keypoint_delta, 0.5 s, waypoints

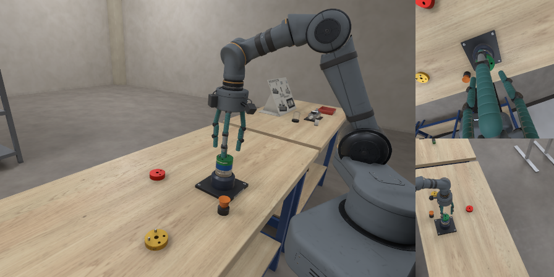R 81 308 712, -1 100 1, 23 -1 97, 76. Base. Camera 1323, 2 36 93, 100 -7 0

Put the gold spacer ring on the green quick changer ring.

R442459413444500537557501462
